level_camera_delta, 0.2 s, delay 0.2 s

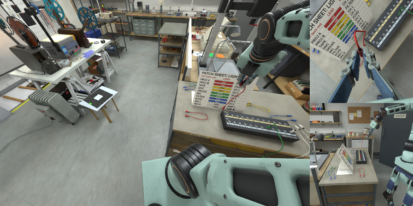R 411 300 386, 42 85 33, 62 0 -78, 10. Base. Camera 1587, 0 76 65, 100 0 0

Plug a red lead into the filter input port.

R500500500500500500490 B500500500
